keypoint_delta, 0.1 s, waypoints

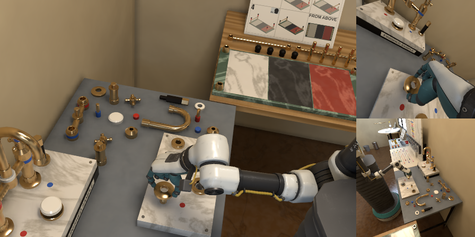R 31 846 620, -1 100 0, -90 -1 43, 33, tips 15 13 124, 15 76 125, 6 45 63, -11 42 56, -22 42 51. Base. Camera 938, 6 69 73, 100 -8 0

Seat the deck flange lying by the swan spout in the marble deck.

R501512500490500507518501493t501513499i502487498m500500500r500500500l501499501 B500501500
